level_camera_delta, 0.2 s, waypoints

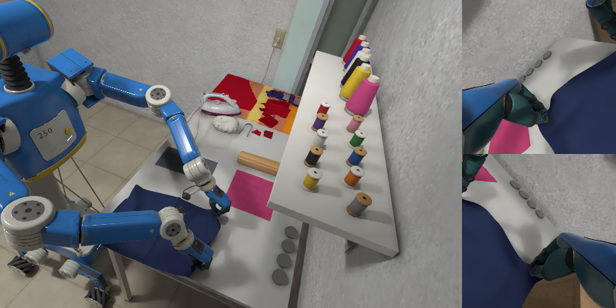R 31 854 374, -5 100 -3, 96 4 -28, 0, tips 15 40 125, 21 50 125, 5 50 126. L 90 853 575, 3 100 4, -96 2 28, 0, tips 15 -39 125, 20 -50 125, 5 -51 125. Base. Camera 917, 11 68 73, 99 -16 0

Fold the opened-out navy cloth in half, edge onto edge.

R479474505502500496500t502519493i499487495m500494497 L479474508496500502500t501480493i500512495m500506497 B500500500
